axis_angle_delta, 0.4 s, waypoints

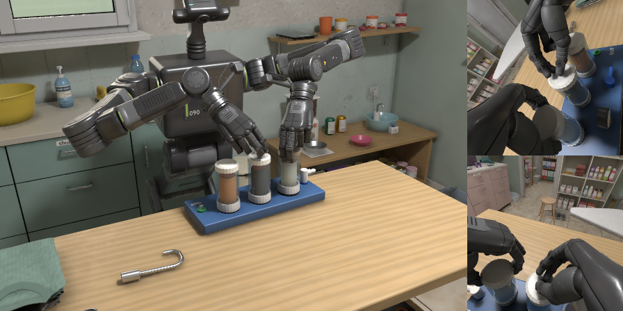R 514 -18 173, 2 51 -86, 100 0 2, 6, tips 15 36 124, 24 58 126, 6 56 124, -10 41 66, -22 39 59. L 511 74 143, -1 1 -100, -73 68 2, 49, tips 16 -12 125, 24 -77 126, 6 -76 126, -10 -42 56, -22 -41 51. Camera 1400 -472 576, -85 37 -39, 41 91 -3

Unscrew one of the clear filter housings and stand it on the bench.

right position: -0.2 0.1 -1.9; rotation: -0.34 0.94 0.05 1.7; gripper: 1.7; thumb: 0.0 0.0 0.0; index: 0.0 0.0 0.0; middle: 0.0 2.4 0.8; ring: 0.0 0.0 0.0; little: 0.0 0.0 0.0
left position: 0.2 -0.2 2.0; rotation: -0.64 -0.77 -0.03 0.8; gripper: 3.5; thumb: 0.1 -3.5 -0.9; index: -0.2 1.9 -0.4; middle: 0.0 1.7 -0.6; ring: 0.0 0.0 0.0; little: 0.1 0.0 0.1
